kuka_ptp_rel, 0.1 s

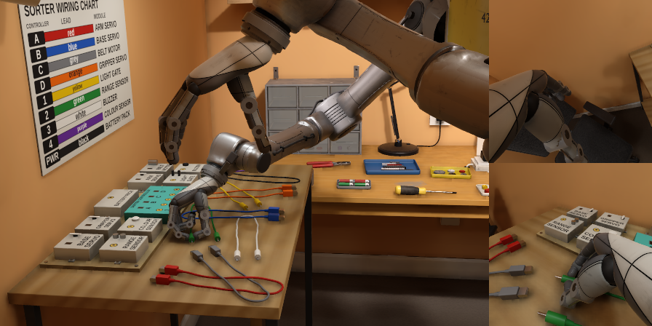R joints 17 47 -36 102 41 -40 57, 637 -253 5, 4 54 -84, 100 -7 0, 0, tips 18 39 121, 19 61 122, 7 47 75, -11 43 67. L joints 60 59 -42 124 55 -95 67, 638 218 338, 0 0 -100, -100 0 0, 104, tips 9 10 133, 25 -112 135, 6 -113 135, -11 -113 131. Torso joints 760. Base. Camera 757 989 545, -19 -94 -28, -98 21 -4

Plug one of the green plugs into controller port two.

R: PTP_REL {A1 0.10, A2 0.47, A3 0.35, A4 1.16, A5 0.03, A6 -0.91, A7 0.64}
R: SET_thumb({thumb_x 1.0, thumb_y -0.1, thumb_z 0.2})
R: SET_middle({middle_x 0.0, middle_y 0.0, middle_z -1.6})
R: SET_ring({ring_x 0.0, ring_y 0.0, ring_z -1.1})
